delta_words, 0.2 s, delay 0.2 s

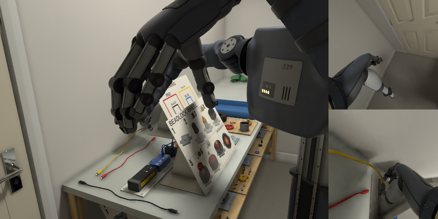R -102 538 1364, 46 76 47, -53 -19 83, 1, tips 18 35 106, 18 57 108, 6 45 63, -10 41 57, -22 41 51. L 2 98 311, 0 100 0, 89 0 45, 96, tips 15 12 123, 21 -106 124, 4 -106 125, -13 -107 122, -28 -104 102. Camera 600, -1 31 95, 100 4 0

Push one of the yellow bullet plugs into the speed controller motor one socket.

R right 6 up 19 near 11 tipaway 1 cw 14 tipleft 11 close 1t500507497i501493496m500500500r500501499l500500500 L right 0 tipaway 0
